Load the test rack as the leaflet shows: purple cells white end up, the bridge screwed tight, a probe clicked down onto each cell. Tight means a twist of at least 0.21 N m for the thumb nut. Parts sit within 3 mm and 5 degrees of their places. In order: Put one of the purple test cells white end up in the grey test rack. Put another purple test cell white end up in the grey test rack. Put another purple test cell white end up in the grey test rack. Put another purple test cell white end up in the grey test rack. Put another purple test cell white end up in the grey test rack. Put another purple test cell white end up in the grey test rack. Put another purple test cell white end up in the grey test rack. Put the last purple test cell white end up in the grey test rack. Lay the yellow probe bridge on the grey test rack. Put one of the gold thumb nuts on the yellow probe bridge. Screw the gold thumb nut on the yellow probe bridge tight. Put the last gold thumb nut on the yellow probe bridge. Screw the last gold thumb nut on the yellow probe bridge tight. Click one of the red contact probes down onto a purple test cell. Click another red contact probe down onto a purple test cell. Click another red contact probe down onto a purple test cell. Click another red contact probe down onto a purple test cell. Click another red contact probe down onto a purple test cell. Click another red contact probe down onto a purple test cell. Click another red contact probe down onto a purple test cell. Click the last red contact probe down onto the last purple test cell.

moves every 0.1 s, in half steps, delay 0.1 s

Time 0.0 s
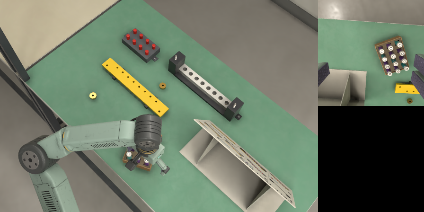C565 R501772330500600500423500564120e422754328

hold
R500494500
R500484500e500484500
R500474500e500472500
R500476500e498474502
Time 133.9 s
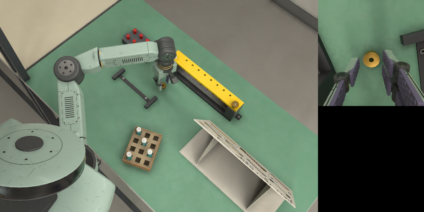C565 R517833434500600500415500447037e429779414

R500524500
R500508500500500500500
R500500500
hold
R500500500500500500463
hold
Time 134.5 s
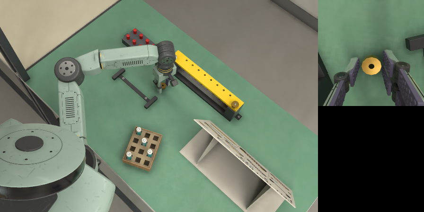C565 R517837434500600500415500447037e429781414

hold
hold
hold
hold
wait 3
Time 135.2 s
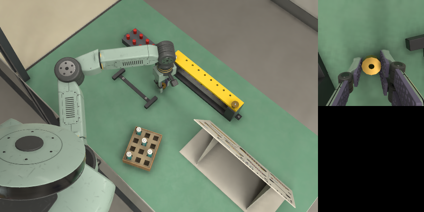C565 R517837434500600500415500447028e429781414

hold
hold
hold
hold
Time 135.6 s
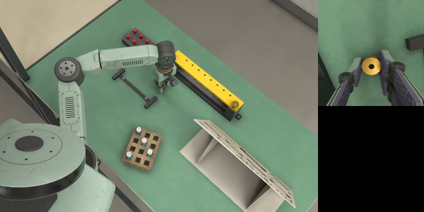C565 R517837434500600500415500447027e429781414

hold
R500480500500478500500
R500460502500454500500
R501450504500434500500
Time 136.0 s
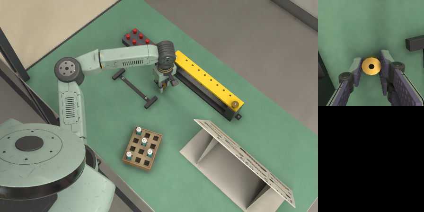C565 R517834434500600500422500438027e429778413

R503452505500420500500
R504454509500414500500
R506454511500412500500
R508454512500412500500
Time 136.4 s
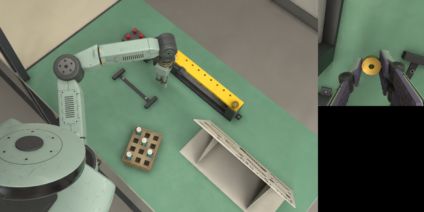C565 R517824436500600500470500405027e431770412

R509456514500414500500
R511456517500412500500
R510458518500412500500
R510460518500412500500
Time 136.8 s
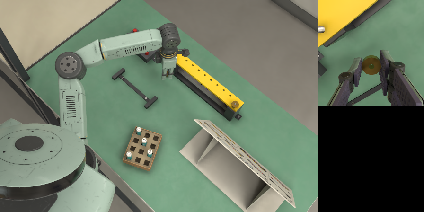C565 R520814439500600500534500406027e435763409

R512458519500412500500e525488497
R512458519500414500500e527494499
R512460519500414500500e528482493
R512458519502412500500
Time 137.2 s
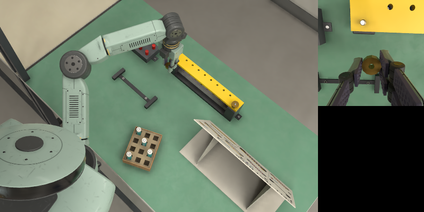C565 R522805443500600499584499446027e441759408

R512458519502412500500
R510458518500414500500e529492496
R510458518500412500500e533496499
R510462518500412500500
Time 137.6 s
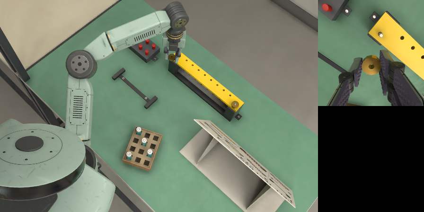C565 R524796447501600500600499509027e447756407

R513460517500414500500
R512456519502412500500
R512460521502414500500
R514472523500412500500
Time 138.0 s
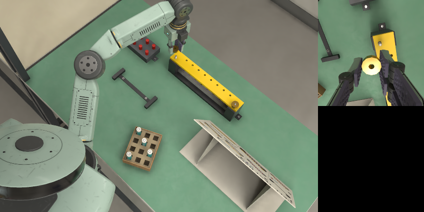C565 R527787452500600500573500568027e456751404

R516486524500414500500
R513510517500424500500
R505526507502436500500
R500524502500462500500
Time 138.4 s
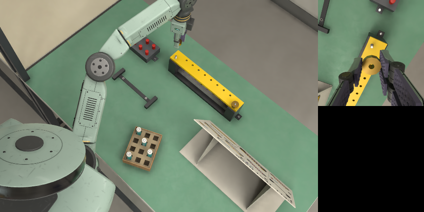C565 R530786456500600500522500598027e461752403

R500510502500488500500
hold
R500500500500500500500
hold
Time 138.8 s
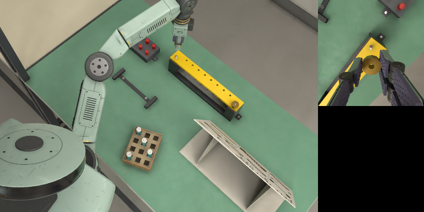C565 R530788456500600500511500599027e460752403

hold
R500528498
R498556498
R496570499
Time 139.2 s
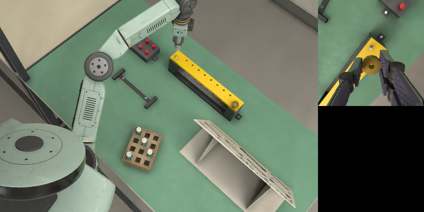C565 R530792455500600500511500599027e458753404

R498564500
R498552500
R500538500
R500524500
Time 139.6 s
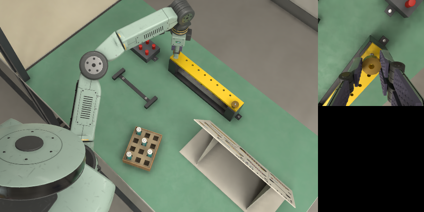C565 R529805456500600500511500599027e454757407

R500516500
R500508500
hold
hold
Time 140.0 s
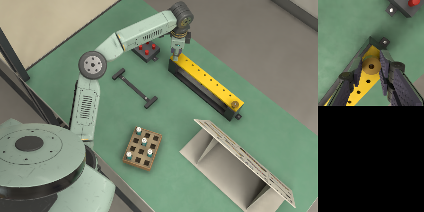C565 R529808456500600500511500599027e453758407

R500506498
R500514500500504500500
R500512500500524500500
R500502500500548500500
